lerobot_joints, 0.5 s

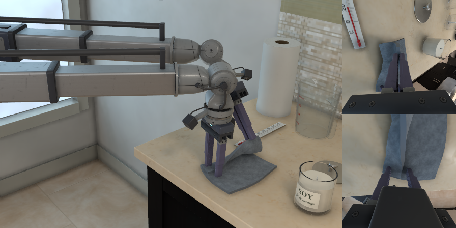R joints -8 172 236 2 -91 -25, 846 -46 935, -2 2 -100, 54 -84 -3, 35. L joints -3 171 208 27 -62 -137, 937 28 986, 45 -43 -78, 57 -54 62, 3. Torso joints 684. Camera 808 -930 1519, -7 89 -45, 100 8 1
{"right_j1.pos": -8.4, "right_j2.pos": 171.9, "right_j3.pos": 235.8, "right_j4.pos": 1.5, "right_j5.pos": -90.7, "right_j6.pos": -24.6, "right_grip.pos": 44, "left_j1.pos": -3.0, "left_j2.pos": 171.4, "left_j3.pos": 208.3, "left_j4.pos": 27.1, "left_j5.pos": -61.7, "left_j6.pos": -137.3, "left_grip.pos": 3, "t1.pos": 683.9}

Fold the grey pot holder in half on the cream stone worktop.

{"right_j1.pos": -8.4, "right_j2.pos": 171.9, "right_j3.pos": 235.8, "right_j4.pos": 1.5, "right_j5.pos": -90.7, "right_j6.pos": -24.6, "right_grip.pos": 0, "left_j1.pos": -3.0, "left_j2.pos": 171.3, "left_j3.pos": 208.2, "left_j4.pos": 27.2, "left_j5.pos": -61.6, "left_j6.pos": -137.3, "left_grip.pos": 0, "t1.pos": 683.7}
